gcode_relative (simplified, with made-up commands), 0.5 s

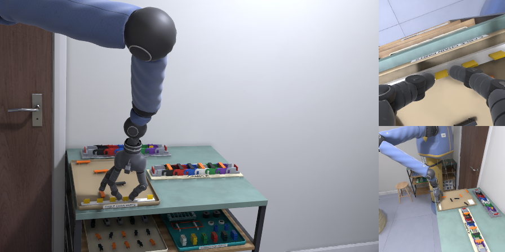R 448 -524 38, 6 13 -99, -46 88 9, 55, tips 0 -22 177, 15 20 178, -15 91 178. Base. Camera -618 -1371 717, 83 48 -29, 52 -85 10

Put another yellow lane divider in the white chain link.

G91 G1 X2.5 Y1.3 Z-1.5 A-5.8 B4.7 C-0.3 S56.2
M100 (index) 0.0 1.8 0.3
